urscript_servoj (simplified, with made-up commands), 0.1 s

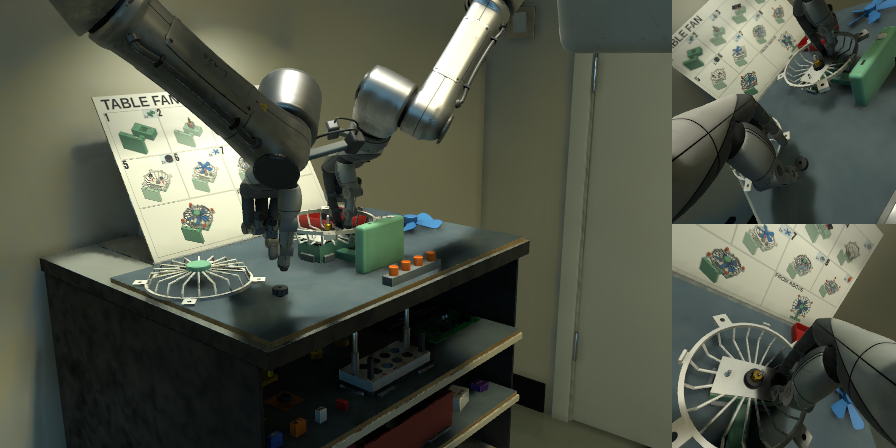R joints 80 31 -119 100 31 -63 132, 633 -63 62, -1 2 -100, 98 -22 -1, 7, tips 15 32 134, 17 63 135, 7 47 75, -11 44 67. L joints 69 53 -120 120 0 -53 113, 519 146 68, 0 0 -100, -95 30 0, 19, tips 14 -26 134, 16 -75 135, 7 -46 80, -11 -44 71. Torso joints 835. Camera -245 675 346, 75 -62 -25, -64 -77 -2
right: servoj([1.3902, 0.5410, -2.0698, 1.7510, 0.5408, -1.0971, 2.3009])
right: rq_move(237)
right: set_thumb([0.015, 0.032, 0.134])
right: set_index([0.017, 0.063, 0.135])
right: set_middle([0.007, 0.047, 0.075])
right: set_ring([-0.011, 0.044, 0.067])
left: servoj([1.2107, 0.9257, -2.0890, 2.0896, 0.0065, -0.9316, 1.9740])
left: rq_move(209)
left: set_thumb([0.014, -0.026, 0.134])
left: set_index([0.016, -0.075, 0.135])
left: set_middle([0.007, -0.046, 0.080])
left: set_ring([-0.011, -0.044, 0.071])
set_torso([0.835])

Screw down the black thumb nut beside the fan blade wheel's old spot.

right: servoj([1.3593, 0.4237, -1.9395, 1.6578, 0.8456, -1.4214, 2.5605])
right: rq_move(255)
right: set_thumb([0.016, 0.049, 0.129])
right: set_index([0.019, 0.048, 0.130])
right: set_middle([0.007, 0.047, 0.072])
right: set_ring([-0.011, 0.044, 0.064])
left: servoj([1.2116, 0.9265, -2.0889, 2.0905, 0.0074, -0.9311, 1.9737])
left: set_thumb([0.014, -0.025, 0.134])
left: set_middle([0.007, -0.047, 0.080])
